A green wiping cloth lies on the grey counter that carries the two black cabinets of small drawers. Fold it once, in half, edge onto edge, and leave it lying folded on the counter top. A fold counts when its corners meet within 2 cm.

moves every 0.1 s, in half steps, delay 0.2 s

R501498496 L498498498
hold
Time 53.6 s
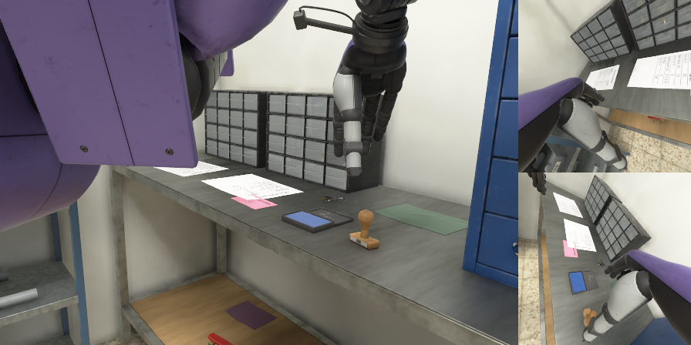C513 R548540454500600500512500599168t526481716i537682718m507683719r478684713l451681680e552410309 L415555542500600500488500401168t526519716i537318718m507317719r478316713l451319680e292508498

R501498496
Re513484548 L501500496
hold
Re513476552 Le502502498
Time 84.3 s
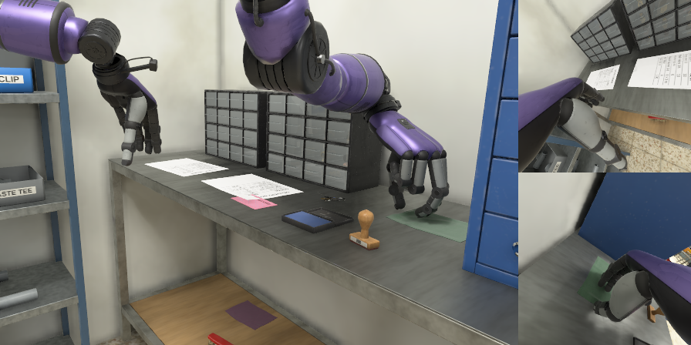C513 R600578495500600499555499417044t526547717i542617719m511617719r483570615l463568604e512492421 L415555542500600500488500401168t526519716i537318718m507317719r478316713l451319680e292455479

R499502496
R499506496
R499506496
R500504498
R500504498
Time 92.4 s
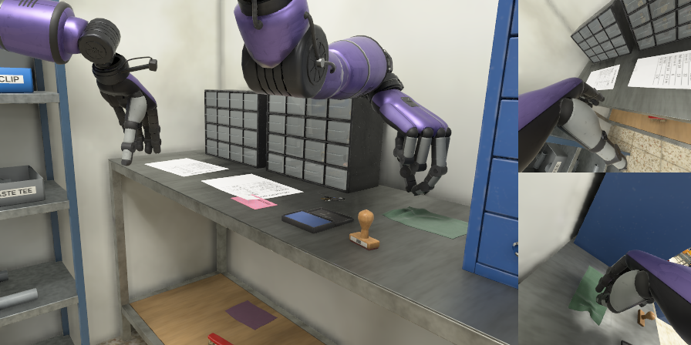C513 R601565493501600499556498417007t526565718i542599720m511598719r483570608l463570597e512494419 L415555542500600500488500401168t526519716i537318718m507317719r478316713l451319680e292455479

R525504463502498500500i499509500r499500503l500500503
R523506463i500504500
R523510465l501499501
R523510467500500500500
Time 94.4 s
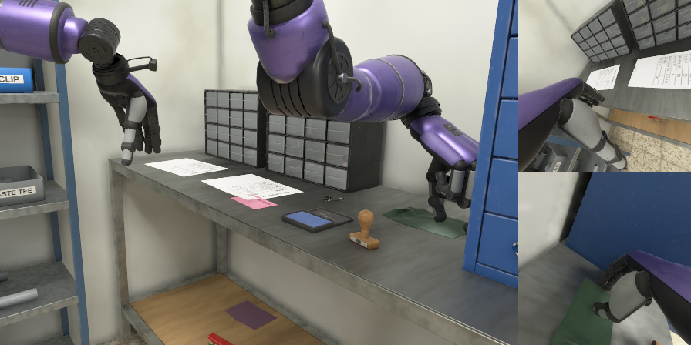C513 R618579472500600500558500418051t526543718i541620719m511620719r482570615l463568604e518501403 L415555542500600500488500401168t526519716i537318718m507317719r478316713l451319680e292455479

R498504498
R498504498
R500502498
R500504498
R499506496
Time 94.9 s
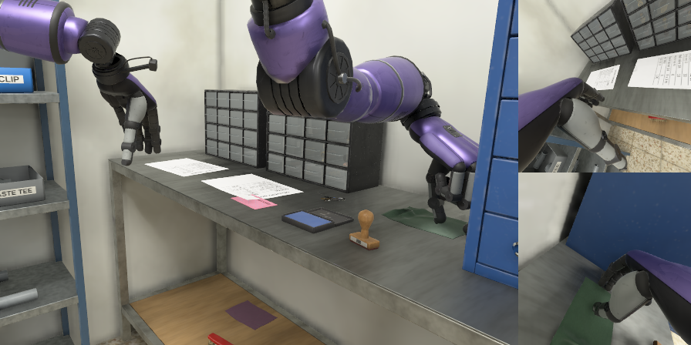C513 R617580472500600500558500418051t526543718i541620719m511620719r482570615l463568604e518501403 L415555542500600500488500401168t526519716i537318718m507317719r478316713l451319680e292455479

R499506496
R499508496t501501500
R498510498
hold
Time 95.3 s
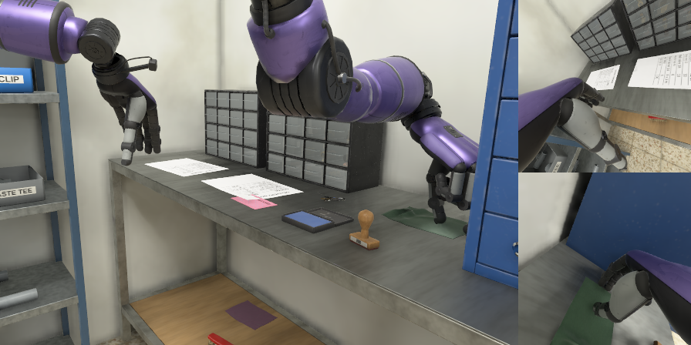C513 R618580472500600501558501418051t526543718i541620719m511620719r482570615l463568604e518501403 L415555542500600500488500401168t526519716i537318718m507317719r478316713l451319680e292455479

hold
Rt501502500i500499500
Rt501506499i500497499m500498499r500500498l500501498
Rt501510498i500495499m500496499r500500495l501501495
Rt501510498m500496499r500500495
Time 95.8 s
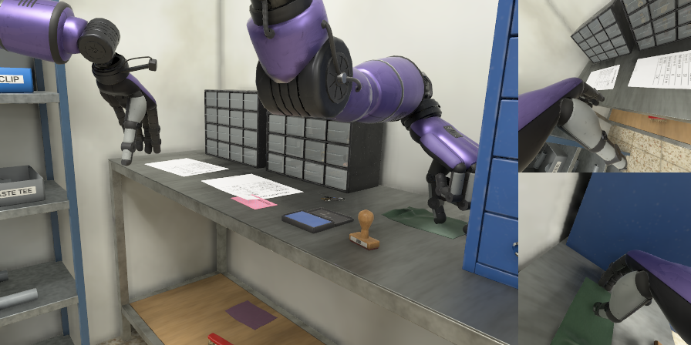C513 R618580472500600501558501418050t526544718i541620719m511620719r482570615l463568604e518501403 L415555542500600500488500401168t526519716i537318718m507317719r478316713l451319680e292455479

R499510496t501512498i499495499m500495499r500500495l501501496
Rt501509498i499495499m500496499r500501495l501501496
Rt501509498i499494499m500495499r500501495l501501496
Rr500501495l501501496
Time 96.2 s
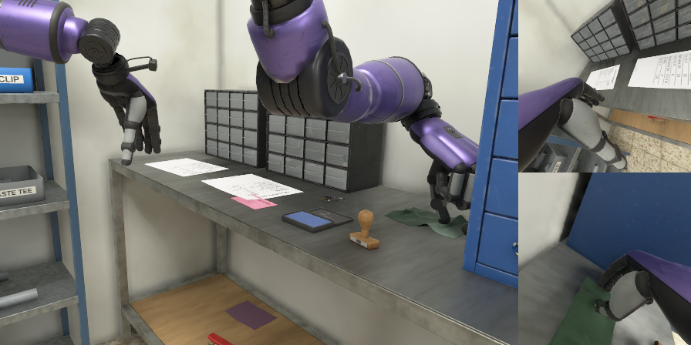C513 R618581472501600500558500418032t527556715i541615718m511615718r483570609l463570598e518501403 L415555542500600500488500401168t526519716i537318718m507317719r478316713l451319680e292455479

Rt500504500i500496500m500497500r500501495l500501496
R496508497t500502500i500496500m500498500r500501495l500501496
Rt500503500i500495500m500497500r500501496l500501497
Rt500501500r499502497l500501497
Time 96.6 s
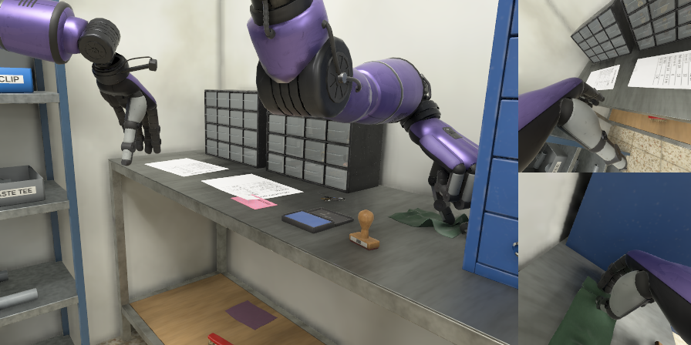C513 R618581471501600500558499418022t528563714i541611718m511611717r483571603l463571593e518501403 L415555542500600500488500401168t526519716i537318718m507317719r478316713l451319680e292455479

R498510500m500498500l500501498
Rt499499501i500497500r499503498l500501499
R496510499t499501500i500497500m500499500
Rt500501500m500499500
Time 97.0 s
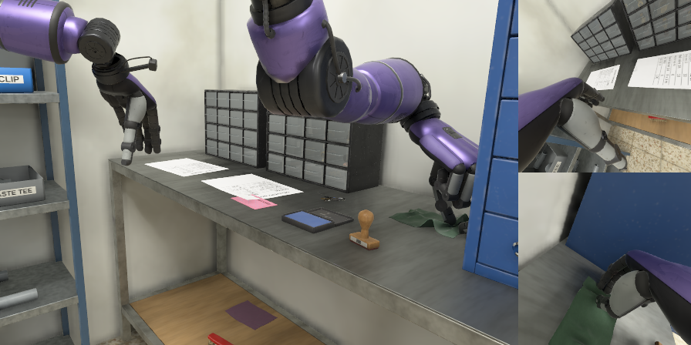C513 R618581471501600499558499418017t528565714i541608718m511608717r482573599l462573589e518501404 L415555542500600500488500401168t526519716i537318718m507317719r478316713l451319680e292455479

hold
Rt500498501m500500501
Rt500497501i500499500
Rt500497502
Rt499496502i500500501m500501501
Rt500498501i500498500m500499500r500501500l501500501
R496510497t500498501
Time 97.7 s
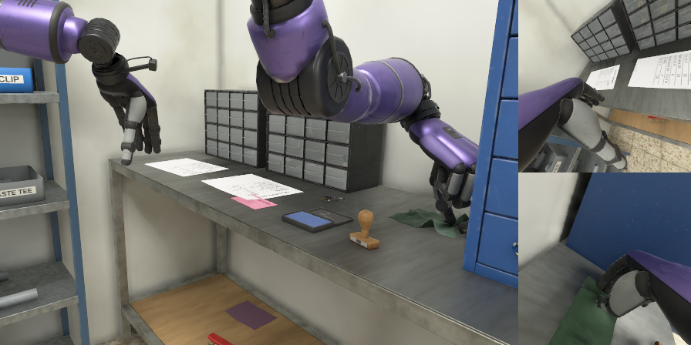C513 R618581471501600500558499418016t527565715i541607718m511607718r482575598l461573589e518501404 L415555542500600500488500401168t526519716i537318718m507317719r478316713l451319680e292455479

Rt500501500i500496500m500497499
Rl501500500
Rt500506499i499495499m500496499
R496510499t500506498i499495499m500496499
R496508499t500508498i499494499m500495499
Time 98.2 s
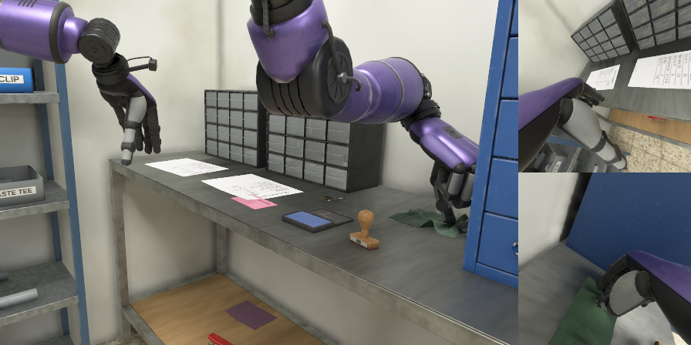C513 R618580471501600500558499418013t527565715i541605719m511605718r482575598l461573589e518501403 L415555542500600500488500401168t526519716i537318718m507317719r478316713l451319680e292455479

hold
Rt501507498i500495499m500496499
R496508497
Rt500504499i500496499m500497499
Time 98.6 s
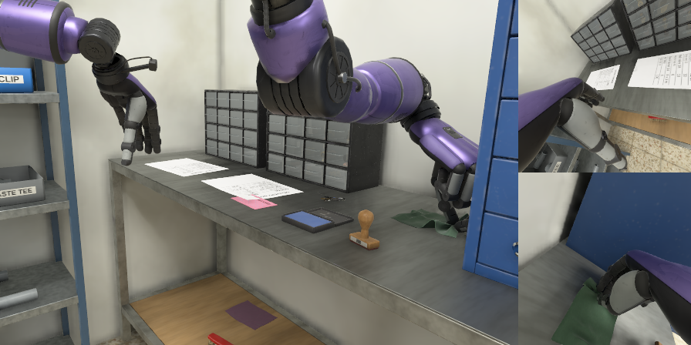C513 R618581471501600500558499418000t527574713i540599718m510599716r482575598l462573589e518501404 L415555542500600500488500401168t526519716i537318718m507317719r478316713l451319680e292455479

Rm500498500
Rt500505499i499495499m500497500
R496510499t501506498m500497499
Rt501507498i499494499m500496499
R496508499t501508498
Ri499494498
Rt501509497i499493498m500495498
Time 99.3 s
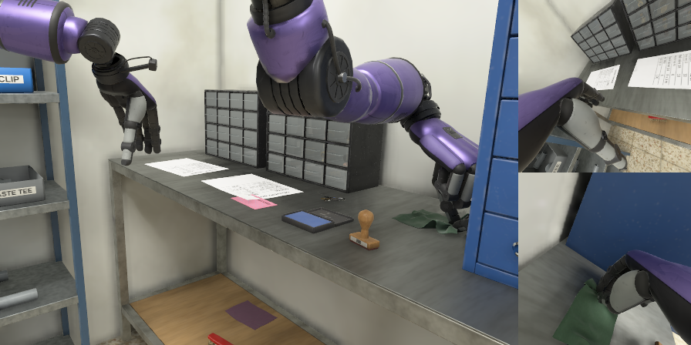C513 R618581471501600500558499418000t528576713i540596718m511596716r482575598l462573589e518501404 L415555542500600500488500401168t526519716i537318718m507317719r478316713l451319680e292455479

Rt501510497m500494498
hold
Ri499493498
Rt500511496i499492497m499494497
Ri499492498
hold
Rm500494498
Ri499494498m500493498
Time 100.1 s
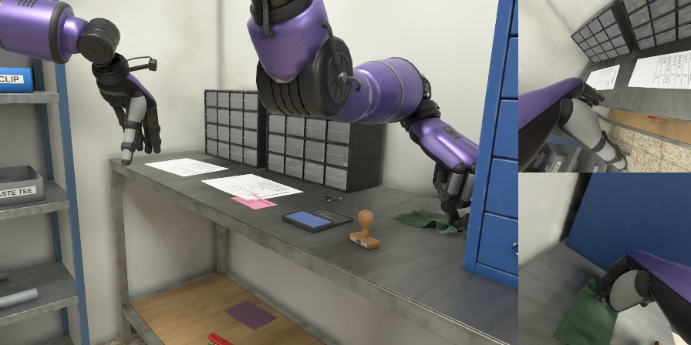C513 R618581471501600500558499418000t528577714i541593718m510595717r482575598l462573589e518501404 L415555542500600500488500401168t526519716i537318718m507317719r478316713l451319680e292455479

hold
R498498498500500500500t501512496
R498502498
R498506498502500502500i498494498
R498504498m500493497
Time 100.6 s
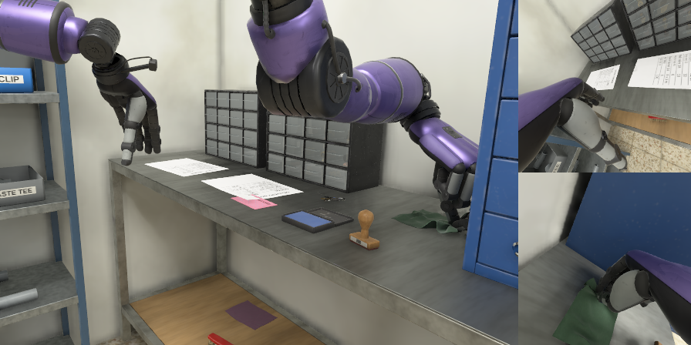C513 R618581471501600499558499418000t528577715i541593718m511594718r482575598l462573589e518501403 L415555542500600500488500401168t526519716i537318718m507317719r478316713l451319680e292455479

R498502498i498493498
hold
R496500497t501513495
R496498497i499493497
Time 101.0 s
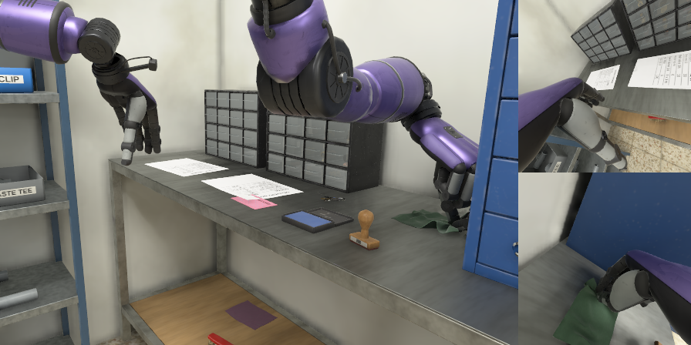C513 R618580472500600500558500418000t528577715i540593718m511594718r482575598l462573589e518501404 L415555542500600500488500401168t526519716i537318718m507317719r478316713l451319680e292455479

R498496498
R500494498
R500490498
R498488498
